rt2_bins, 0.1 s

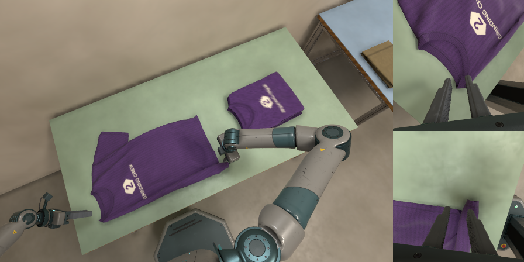R 421 -359 86, 0 7 -100, -100 0 0, 34. L 440 338 92, -13 -49 -86, -46 -74 49, 28. Base. Camera 214 -159 1234, 31 -11 -94, -41 -91 -3

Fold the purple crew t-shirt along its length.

0 141 131 130 126 128 128 188 138 126 130 133 123 115 200 128 128 128
